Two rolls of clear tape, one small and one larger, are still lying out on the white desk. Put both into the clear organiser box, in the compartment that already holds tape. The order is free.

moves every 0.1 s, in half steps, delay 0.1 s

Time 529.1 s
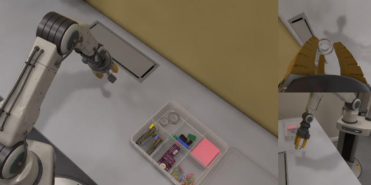C558 R497774443519591536437540433049e468663390

R594492441500522500500
R594496441496524502500
R592498440492524507500
R590502439486522513500
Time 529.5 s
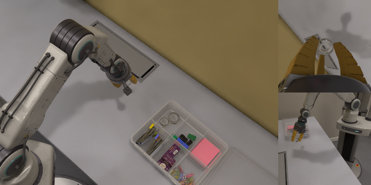C558 R519772429526591532425540447049e480662380

R589504438481522517500
R588506440480520519500
R584508442481520521500
R580512445481520521500
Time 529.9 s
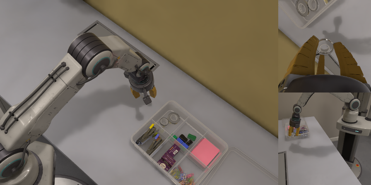C558 R535773418519597517414525455049e489667376

R577516447484518521500
R569518452487516518500
R562518457490514513500
R545514470493510508500
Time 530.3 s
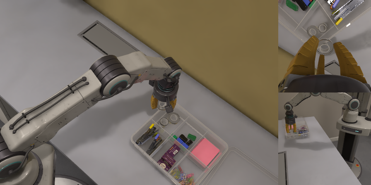C558 R552776406505600503406505465049e501684372

R528510484497506505500
R513506494
hold
hold
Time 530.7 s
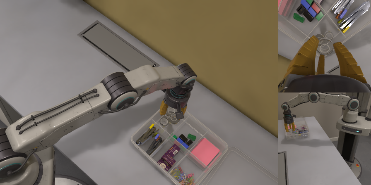C558 R559779401500600500405500470049e506696369

hold
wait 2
R497498501
hold
hold
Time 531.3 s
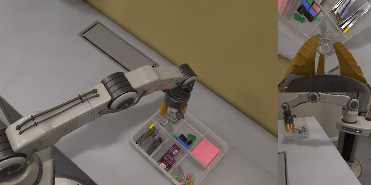C558 R559779401500600500405500470049e505696369

R497506501
R496516500
R496528500
R497538501
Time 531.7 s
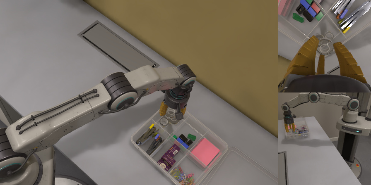C558 R559781401500600500405500470049e506697370

R499538502
R499534502
R499528502
R499524502
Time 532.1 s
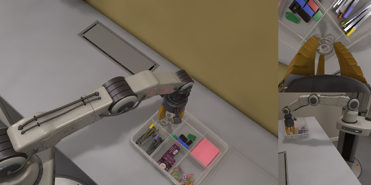C558 R559789401500600500405500470049e506703370

R500516500
R498512499
hold
hold
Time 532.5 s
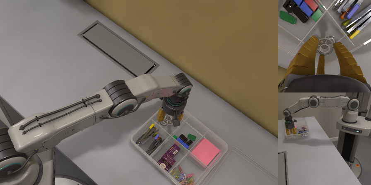C558 R559793401500600500405500470049e506706370

hold
R499500502500500500515
R499500502500500500509
hold
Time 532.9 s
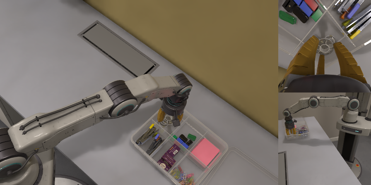C558 R559793402500600500405500470049e506707370

hold
hold
hold
R498490499
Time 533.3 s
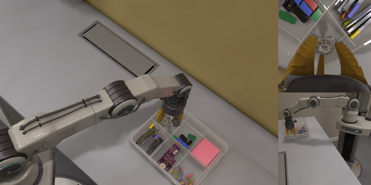C558 R559793402500600500405500470057e506707370

R498478499
R500458500
R497440501
R494428503502500497540
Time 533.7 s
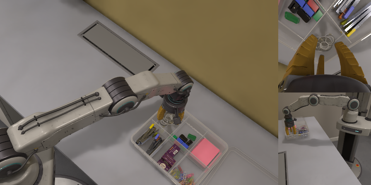C558 R559787401500600500405500470057e506702370

R487426506506498490540
R479428509509496484540
R468438512511494481540
R462448515515494478537
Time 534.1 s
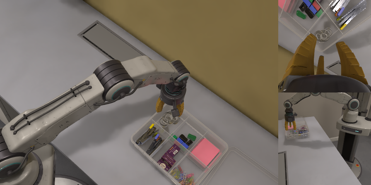C558 R555770403511599507406513468072e500676368

R453454517517494475500
R446456517518492473500
R438460520517490475500
R435466520515488478500
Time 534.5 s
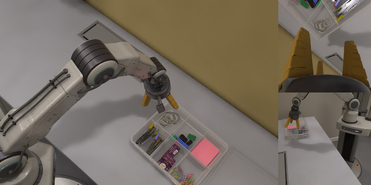C558 R546761406527594520412533466100e491660367

R446476517510490487500
R463484513505494496500
R482492508
R493500505500498500500
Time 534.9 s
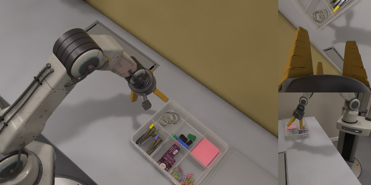C558 R536756409534590527417542463101e482651366

hold
hold
hold
hold
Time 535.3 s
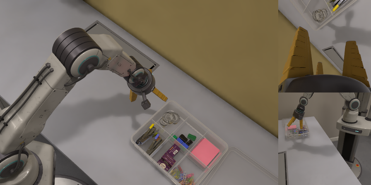C558 R535756410534590528417542463101e482650366

hold
hold
hold
hold
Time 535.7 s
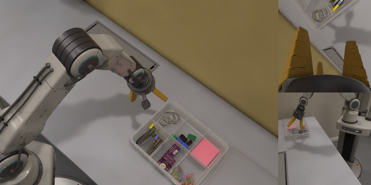C558 R535756410534590528417542463101e482650366

hold
hold
hold
hold
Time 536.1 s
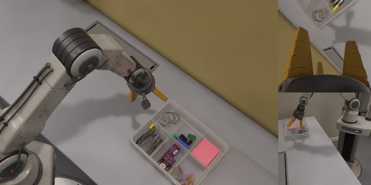C558 R535756410534590528417542463101e482650366

done
